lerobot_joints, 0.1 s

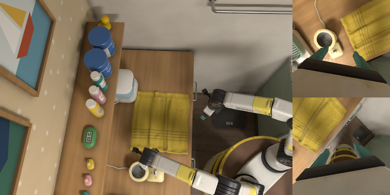R joints -24 17 1 100 -11 63 21, 535 9 1099, 6 0 -100, 15 -99 0, 95. L joints 30 19 2 87 -8 66 -20, 548 445 1093, 7 1 -100, 10 -100 0, 95. Camera 387 450 2526, 30 -15 -94, -64 -76 -8
{"right_j1.pos": -24.2, "right_j2.pos": 17.4, "right_j3.pos": 0.8, "right_j4.pos": 100.1, "right_j5.pos": -10.9, "right_j6.pos": 63.4, "right_j7.pos": 20.9, "right_grip.pos": 86, "left_j1.pos": 30.1, "left_j2.pos": 18.6, "left_j3.pos": 2.1, "left_j4.pos": 87.1, "left_j5.pos": -7.7, "left_j6.pos": 66.1, "left_j7.pos": -20.2, "left_grip.pos": 86}

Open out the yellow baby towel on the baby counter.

{"right_j1.pos": -22.9, "right_j2.pos": 18.5, "right_j3.pos": 1.6, "right_j4.pos": 100.2, "right_j5.pos": -11.6, "right_j6.pos": 59.6, "right_j7.pos": 15.4, "right_grip.pos": 82, "left_j1.pos": 26.5, "left_j2.pos": 20.1, "left_j3.pos": 2.1, "left_j4.pos": 86.2, "left_j5.pos": -8.0, "left_j6.pos": 62.3, "left_j7.pos": -13.1, "left_grip.pos": 82}
